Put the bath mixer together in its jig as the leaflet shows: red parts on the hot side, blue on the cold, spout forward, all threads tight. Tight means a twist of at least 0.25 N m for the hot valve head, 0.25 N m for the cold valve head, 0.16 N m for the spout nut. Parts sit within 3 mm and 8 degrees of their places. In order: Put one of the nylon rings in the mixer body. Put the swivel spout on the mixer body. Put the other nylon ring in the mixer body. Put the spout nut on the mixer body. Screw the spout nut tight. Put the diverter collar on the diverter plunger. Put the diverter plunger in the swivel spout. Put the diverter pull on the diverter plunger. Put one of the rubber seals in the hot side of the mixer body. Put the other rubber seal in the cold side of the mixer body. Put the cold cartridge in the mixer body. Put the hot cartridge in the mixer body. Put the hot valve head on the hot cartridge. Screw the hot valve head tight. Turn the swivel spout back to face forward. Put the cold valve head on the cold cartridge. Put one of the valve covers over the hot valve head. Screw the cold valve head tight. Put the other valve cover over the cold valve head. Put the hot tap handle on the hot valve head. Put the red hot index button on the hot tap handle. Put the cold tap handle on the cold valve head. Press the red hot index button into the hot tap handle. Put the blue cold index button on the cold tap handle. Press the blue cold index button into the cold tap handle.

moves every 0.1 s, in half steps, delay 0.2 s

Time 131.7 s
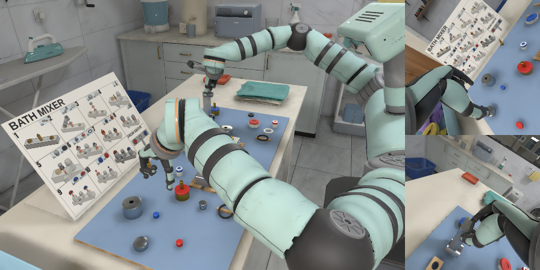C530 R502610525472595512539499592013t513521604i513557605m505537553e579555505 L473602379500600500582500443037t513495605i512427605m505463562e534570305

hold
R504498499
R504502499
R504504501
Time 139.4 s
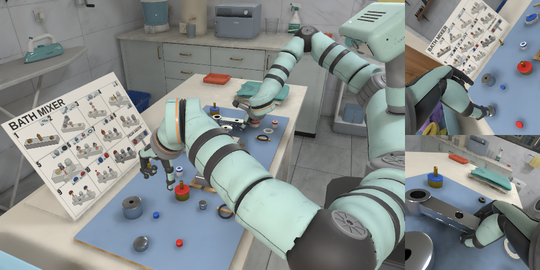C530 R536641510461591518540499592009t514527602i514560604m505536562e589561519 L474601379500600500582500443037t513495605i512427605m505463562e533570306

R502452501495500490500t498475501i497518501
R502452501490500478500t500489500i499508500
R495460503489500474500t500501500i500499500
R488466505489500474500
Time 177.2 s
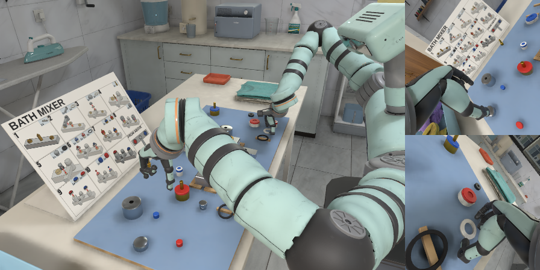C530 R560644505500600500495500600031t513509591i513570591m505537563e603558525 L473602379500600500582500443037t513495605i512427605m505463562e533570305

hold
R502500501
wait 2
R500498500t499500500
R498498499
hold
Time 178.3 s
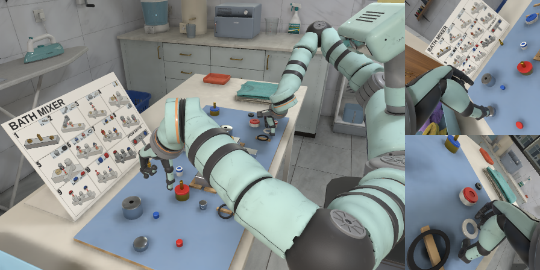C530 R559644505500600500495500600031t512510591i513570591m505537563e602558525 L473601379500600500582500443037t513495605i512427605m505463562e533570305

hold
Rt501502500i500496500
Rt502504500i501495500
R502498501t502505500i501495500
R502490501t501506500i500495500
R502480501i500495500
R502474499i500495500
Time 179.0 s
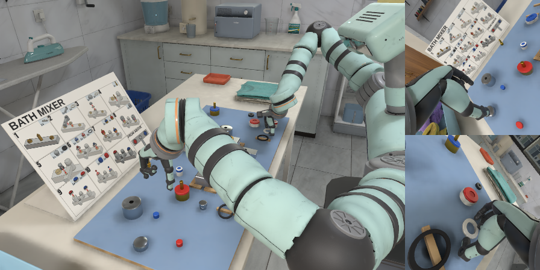C530 R559644504500600500495500600026t513513591i513566591m505537563e602558525 L473602379500600500582500443037t513495605i512427605m505463562e533570305

R500468494i500495500
R479458473i500495500
R455448449t501502499i501495500
R423438421t501504499i501495500
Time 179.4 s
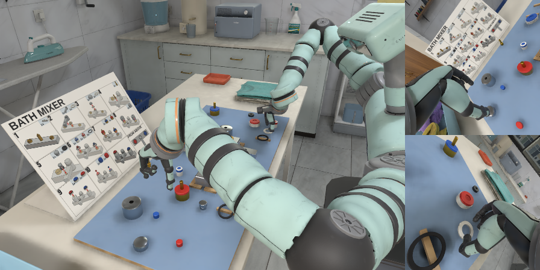C530 R559639504500600500495500600019t513517591i514560591m505537563e604555524 L473601379500600500582500443037t513495605i512427605m505463562e533570305

R401434398t501504500i501495500
R388440384t500504500i500495500
R384450378t500504500i500495500
R391466382t500504500i500495500
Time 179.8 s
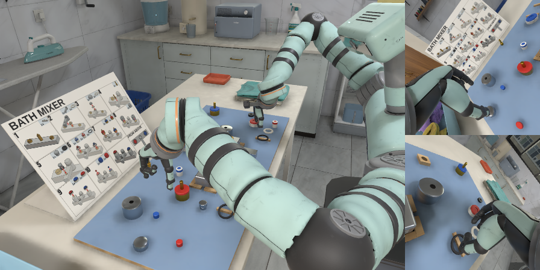C530 R543626488501600500495500600012t514520590i515554591m505537563e590548511 L473602379500600500582500443037t513495605i512427605m505463562e533570305

R401480392t500504500i500495500
R423490415t500504500i500495500
R447496441t500499500i499506500
R470500468t500495500i499511500
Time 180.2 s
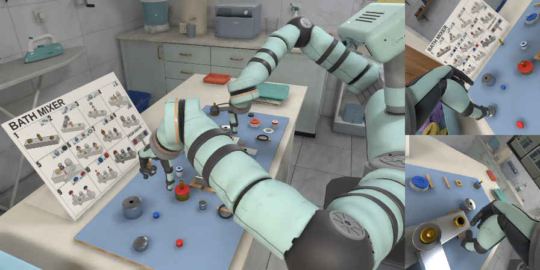C530 R518619461502600500496500600005t514525590i515548592m505537563e571549484 L473602379500600500582500443037t513495605i512427605m505463562e533570305

R488502490
R498508499
R502516501
R502518501
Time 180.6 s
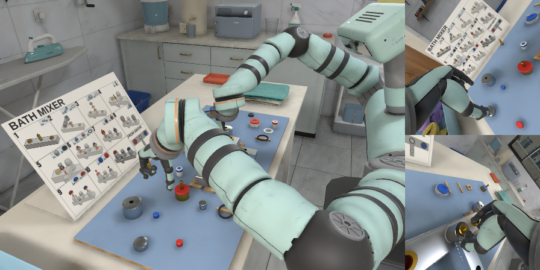C530 R510619452501600500495500600011t514522590i515556592m505537563e566552474 L473602379500600500582500443037t513495605i512427605m505463562e533570306

R501514502
R503506503
hold
hold
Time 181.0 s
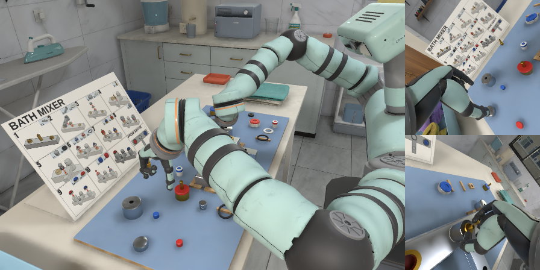C530 R510623452500600500495500600013t514521590i514557592m505537563e565554474 L473602379500600500582500443037t513495605i512427605m505463562e533570305

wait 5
Rt499494500i499505499
Rt497489502i498511500
Rt498490501i498511500
Rt499493500i499507500
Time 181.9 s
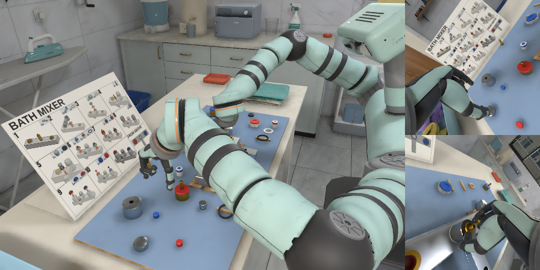C530 R510623452500600500495500600015t514520590i514559592m505537563e565554474 L473602379500600500582500443037t513495605i512427605m505463562e533570305

hold
hold
hold
hold
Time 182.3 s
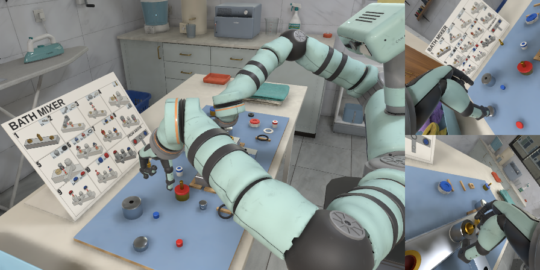C530 R510623452500600500495500600031t512509591i513569592m505537563e565554474 L473602379500600500582500443037t513495605i512427605m505463562e533570305

R510480507
R516466515
R528470527
R539482538
R546492549
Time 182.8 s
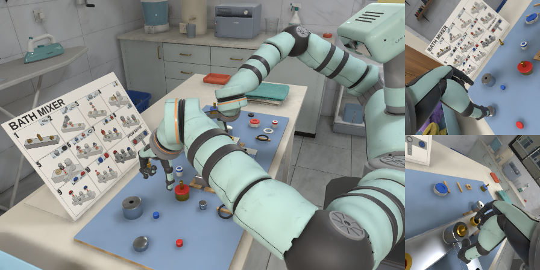C530 R512619455500600500495500600031t512509591i513569592m505537563e567552476 L473602379500600500582500443037t513495605i512427605m505463562e533570305

R553498555
R554502556
R557504554e531498559
R559506555
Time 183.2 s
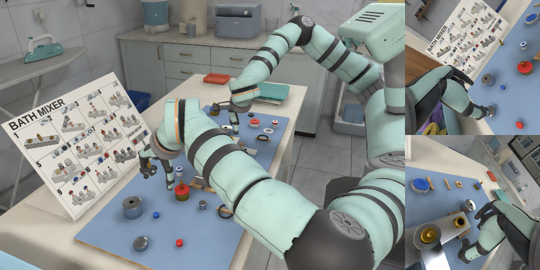C530 R522618466500600500495500600031t512509591i513569592m505537563e574547487 L473602379500600500582500443037t513495605i512427605m505463562e533570305

R558508557
R558516559
R558520559
R560522559
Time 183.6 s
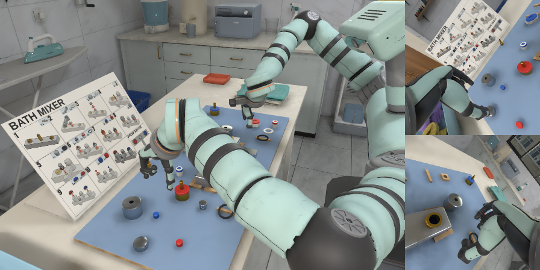C530 R535621478500600500495500600031t512509591i513569592m505537563e582546501 L473602379500600500582500443037t513495605i512427605m505463562e534569305

R559522561
R562524560
R560528557
R553532553
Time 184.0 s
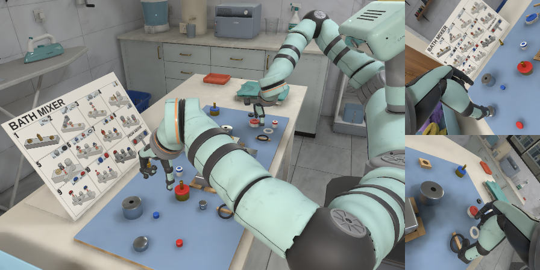C530 R549627493500600500495500600031t512509591i513569592m505537563e596548516 L473602379500600500582500443037t513495605i512427605m505463562e534569305

R545536547
R534544535
R521550521
R511536512
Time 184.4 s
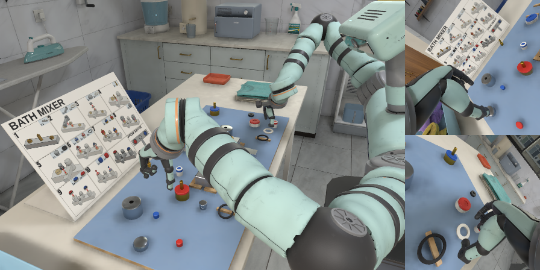C530 R559636503500600500495500600031t512509591i513569592m505537563e605553524 L473601379500600500582500443037t513495605i512427605m505463562e533569305

R505520504
R502512499
R501510498
R500506500
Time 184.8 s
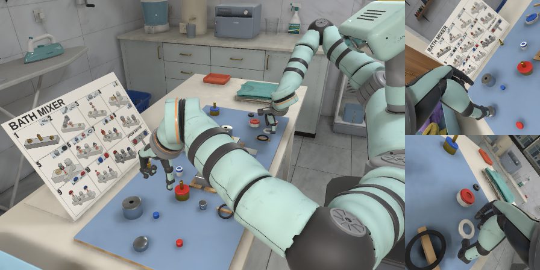C530 R560642505500600500495500600031t512509591i513569592m505537563e603556525 L473602379500600500582500443037t513495605i512427605m505463562e533569305

R502500501
hold
hold
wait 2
R500498500
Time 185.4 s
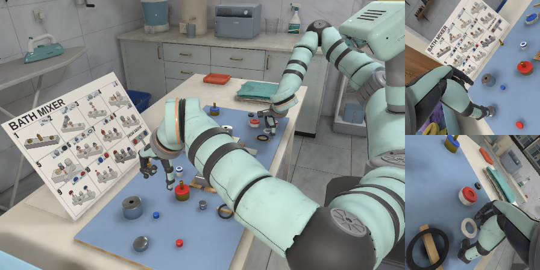C530 R560644504500600500495500600031t512509591i513569592m505537563e602557525 L473602379500600500582500443037t513495605i512427605m505463562e533569305

hold
R500500500
hold
R502500501
Rt501500500
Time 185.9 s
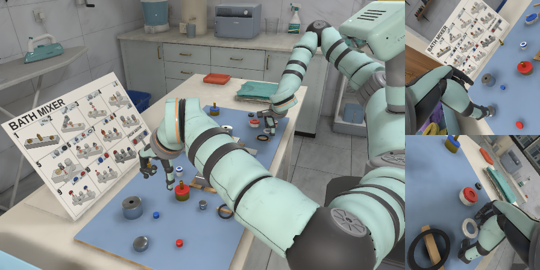C530 R559644504500600500495500600031t512509591i513569591m505537563e602557524 L473601379500600500582500443037t513495605i512427605m505463562e533569305

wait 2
Rt501504500i500495500
Ri501495500
Ri501495500
Rt501504499i501495500
Rt501505499i500495500
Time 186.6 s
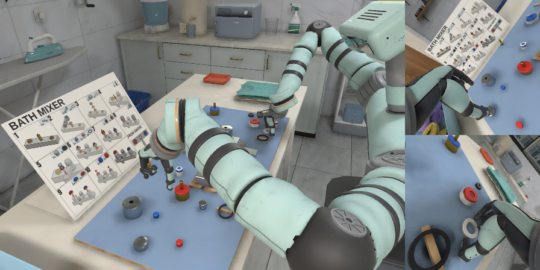C530 R559644504500600500495500600027t513512591i513565591m505537563e602557524 L473602379500600500582500443037t513495605i512427605m505463562e533569305

Ri500495500
Rt500503500i500495500
Rt500498500i500499500
R502490499t500501500i501498499m500500498
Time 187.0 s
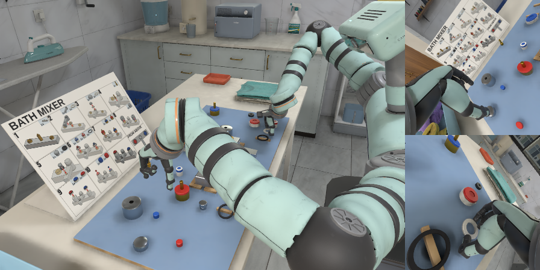C530 R559644505500600500495500600021t514516590i514561591m505537563e602557524 L473602379500600500582500443037t513495605i512427605m505463562e533569305

R501482498i501497499m500500497
R501472498t500503500i500496499
R496464493t500503500i500496500m500500497
R477454472t501504500i500497501m500500502
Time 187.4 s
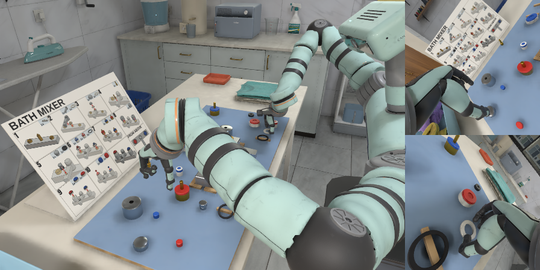C530 R559642504500600500495500600019t513516590i514559591m505537561e602556524 L473602379500600500582500443037t513495605i512427605m505463562e533569305

R453444449t501504500i500496501
R423434421t501504500i501496501
R403430398t500504500i500495500
R393438387i500495500
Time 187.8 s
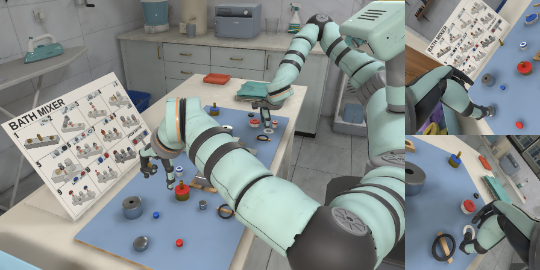C530 R548629493500600500495500600011t514521590i515554592m505537562e595549515 L473601380500600500582500443037t513495605i512427605m505463562e533569305

R390450386t500503500i500495500
R391468389t501503500i501495500
R398482395t501503500i501495500
R420492416t500504500i501495500
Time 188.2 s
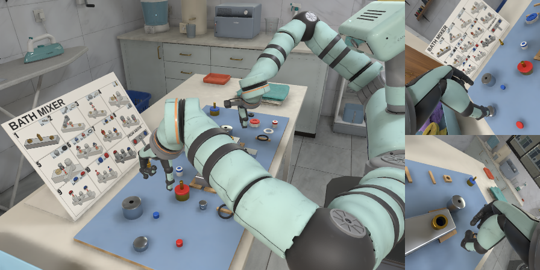C530 R524618468501600500495500600004t514525590i515548592m505537562e575546491 L473602379500600500582500443037t513495605i512427605m505463562e533569305

R445500440t500499500i499506500
R470502466t499494500i498513500
R487504486
R497510497
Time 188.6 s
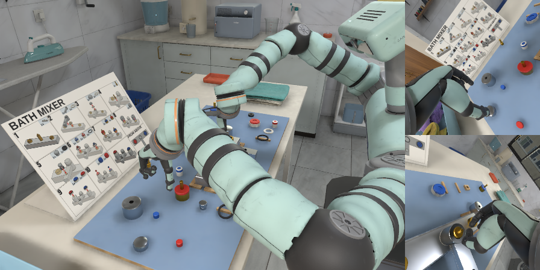C530 R511618454501600500495500600003t515527590i516548592m505537562e568550476 L473602379500600500582500443037t513495605i512427605m505463562e533569305

R502514501
R502514501
R502512501
R504506501
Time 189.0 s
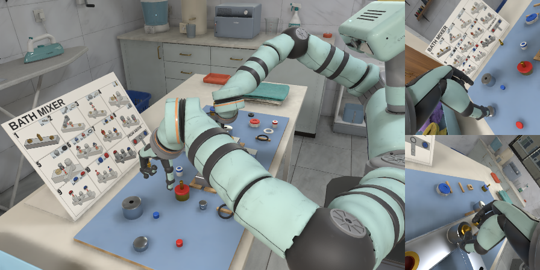C530 R510621453501600500495500600013t514521590i514558592m505537562e566553474 L473602379500600500582500443037t513495605i512427605m505463562e533569305

hold
hold
Rt500497500i500502499
Rt499492500i499508499
Rt498490501i499511500
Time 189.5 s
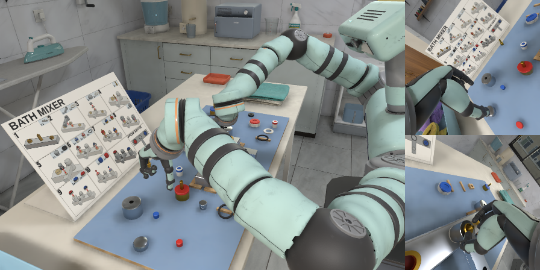C530 R510623452500600500495500600013t514521590i514558592m505537562e565554474 L473602379500600500582500443037t513495605i512427605m505463562e533569305

Rt498491500i499509500
hold
Rt500497500
Rt501499500
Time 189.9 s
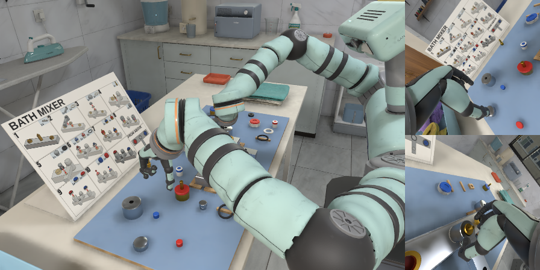C530 R510623452500600500495500600031t512510591i513569591m505537562e565554474 L473602379500600500582500443037t513495605i512427605m505463562e533569305

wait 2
Rt500500501i499501502
Rt501497506i499505507
Rt501491511i499512512
Rt500484511i500514510
Rt498484506i501510505
Rt500490502i502505501
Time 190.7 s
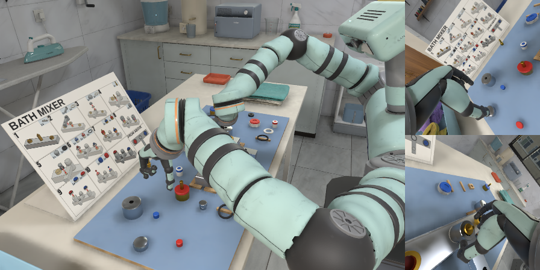C530 R510623452500600500495500600039t514505597i511577600m505537562e565554474 L473602379500600500582500443037t513495605i512427605m505463562e533569305

Rt500496500i501502500
hold
Ri500501500
R505484504
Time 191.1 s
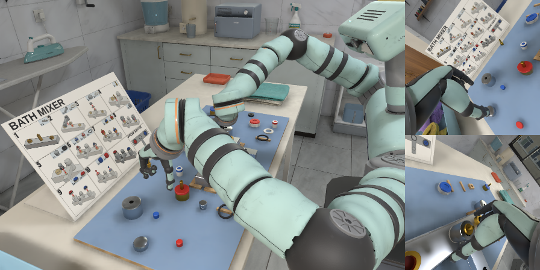C530 R510623452500600500495500600060t513490603i513588604m505537562e565554474 L473602379500600500582500443037t513495605i512427605m505463562e533569305

R512458510
R521450521t500506501i500495501
R534464533i500496501e523478536
R545480545t500502501i500499500
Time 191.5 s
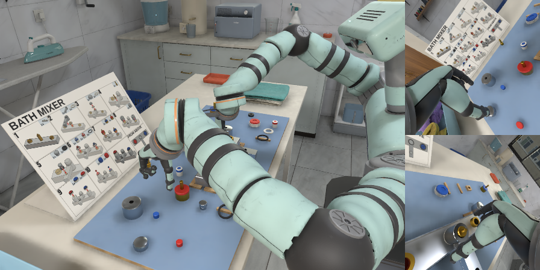C530 R512616455500600500495500600058t513491604i513586605m505537562e568549476 L473602379500600500582500443037t513495605i512427605m505463562e533569305

R553492553t500504500i500498499
R556496556t500509500i500494499
R557498554t500511500i500493499
R557500554t500510500
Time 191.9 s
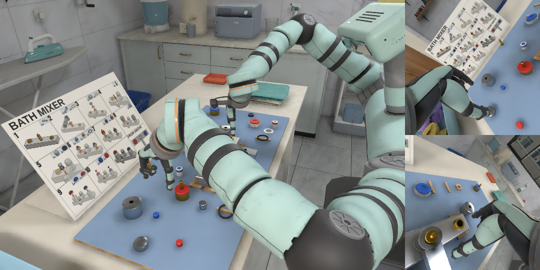C530 R521614464500600500495500600049t513497605i513579607m505537562e574545486 L473602379500600500582500443037t513495605i512427605m505463562e533570305

R556504558t500511500i500493499
R555512560t500510500i500489500
R557520561t500509500i500488500
R557526561t500509500i500488500
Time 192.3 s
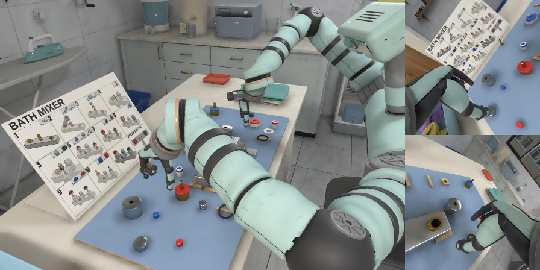C530 R533615476499600500495500600031t513510605i513570605m505537562e583543498 L473602379500600500582500443037t513495605i512427605m505463562e533570305

R558528557t500509500i500494500
R559530555t500510500i500494500
R557530554i500494500
R554532551i500494500
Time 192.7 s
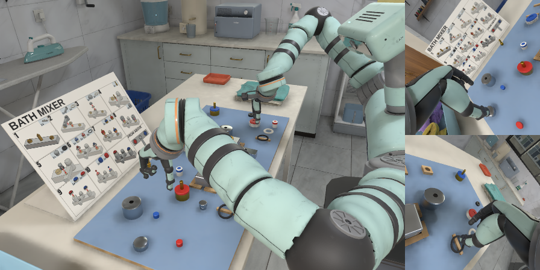C530 R547622491500600500495500600012t513522605i513557606m505537562e596545513 L473602379500600500582500443037t513495605i512427605m505463562e533570305

R550534548t499506500i500494500
R542542542i500494500
R531550530t500506500i501494500
R520546518t500506499i501493499
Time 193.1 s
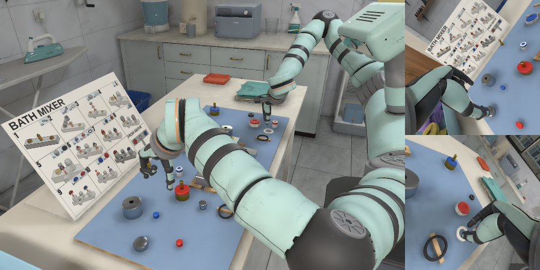C530 R556629501500600500495500600003t513528605i513551606m505537562e604549520 L473601379500600500582500443037t513495605i512427605m505463562e533570305

R508532509t500506499i501494499
R504518501t500504499i500495499
Rt501508497i501492497m500500498
Rt501513495i502487495m500500497
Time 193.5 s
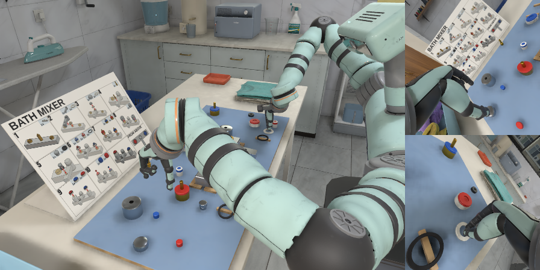C530 R559639504500600500495500600000t512534605i514544606m505537562e604554524 L473602379500600500582500443037t513495605i512427605m505463562e533570305

hold
Rm500500497
Rt502512496
Ri502488495m500500497
R500498500
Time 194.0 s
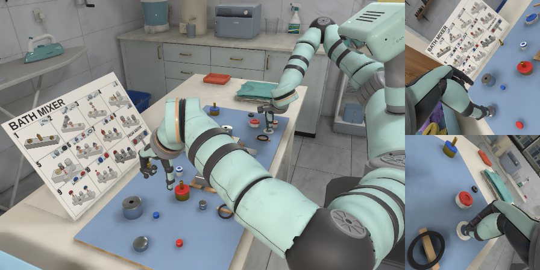C530 R559639504500600500495500600000t512535604i514543605m505537558e604554524 L473602379500600500582500443037t513495605i512427605m505463562e533570305

Rm500500497
hold
Rm500500498
Rm500501498
Rt502509497i502491497
R502500501t502511496i502489496
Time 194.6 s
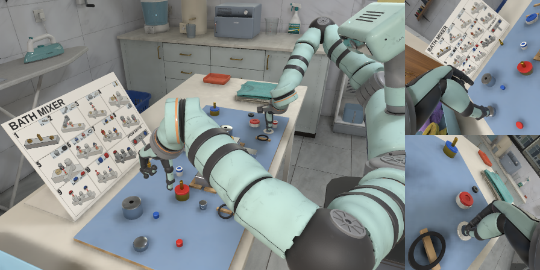C530 R559639504500600500495500600000t512535604i514543605m505537553e604554524 L473602379500600500582500443037t513495605i512427605m505463562e533570305

R502502501t502512496i502487495
R504502501
R504502501t502510497i501491497
Rt502506499i500497499m500499502
R501498502t502504499i499499499m500499504
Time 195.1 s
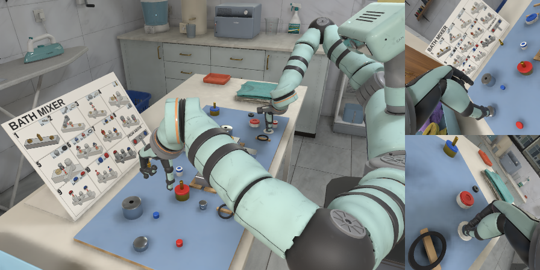C530 R559640504500600500495500600000t511535605i515541605m505538553e603555524 L473602379500600500582500443037t513495605i512427605m505463562e533570305

R499498510t502505499i500497499m500499506
R498498520t502507498
R498498527t501506498i500497499m500500503
R498498527t501507498i500496499m500500502
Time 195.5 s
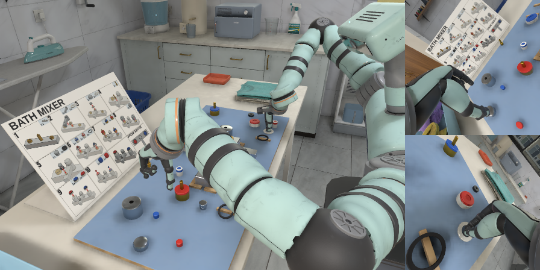C530 R559640505500600500495500600000t511534605i515542605m505537557e604555524 L473602379500600500582500443037t513495605i512427605m505463562e533570305

R501498525t501508498i500495498m500500501
R503498526t502510497i501492497m500500499
R504498528t502510497m500500498
R508498529t503511496i502490496m500500497
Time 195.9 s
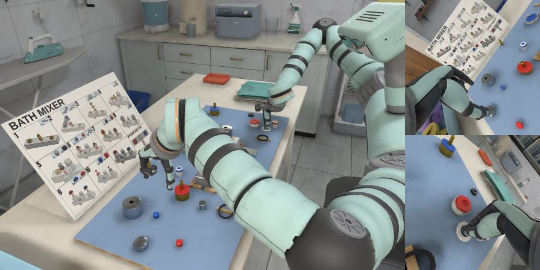C530 R558640511500600500495500600000t511535605i514543605m505536560e608556526 L473602379500600500582500443037t513495605i512427605m505463562e533570305

R514498531
R518498532t502511496m500500498
R524498532t502512496i501489496m500500498
R531498530i501488495m500500498
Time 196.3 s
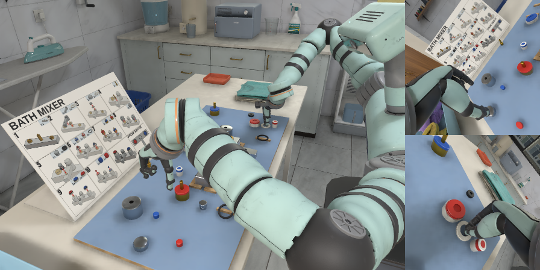C530 R560640518500600500495500600000t511536605i515543605m505537557e615557529 L473602379500600500582500443037t513495605i512427605m505463562e533570305

R536496527502490501500t503510496i502490496m500501498e555520518
R537496521502482501500t503508497i502492497m500501500
R541498518500480500500t503510496i502490496e571530515
R539500516500480500500t503513495i501487495m501500500
